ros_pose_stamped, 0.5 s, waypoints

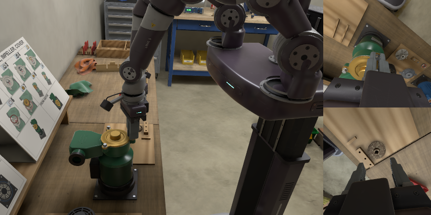R 371 -317 113, 0 0 -100, 83 -56 0, 60. L 429 14 217, 0 0 -100, -23 97 0, 9. Base. Camera 531 716 732, -23 -83 -50, -97 23 6
right_pose: {position: {x: 0.3711, y: -0.3173, z: 0.1133}, orientation: {x: -0.882, y: -0.471, z: -0.002, w: 0.001}}
right_gripper: {position: 0.0599}
left_pose: {position: {x: 0.4292, y: 0.0141, z: 0.2168}, orientation: {x: 0.116, y: -0.993, z: 0.000, w: 0.001}}
left_gripper: {position: 0.0092}
base: {forward: 0.0000, left: 0.0000, turn_left: 0.000}

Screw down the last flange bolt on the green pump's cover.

right_pose: {position: {x: 0.3711, y: -0.3173, z: 0.1134}, orientation: {x: -0.882, y: -0.471, z: -0.002, w: 0.001}}
left_pose: {position: {x: 0.4284, y: 0.0141, z: 0.2170}, orientation: {x: 0.113, y: -0.994, z: 0.000, w: 0.001}}
left_gripper: {position: 0.0241}
base: {forward: 0.0000, left: -0.0001, turn_left: 0.000}
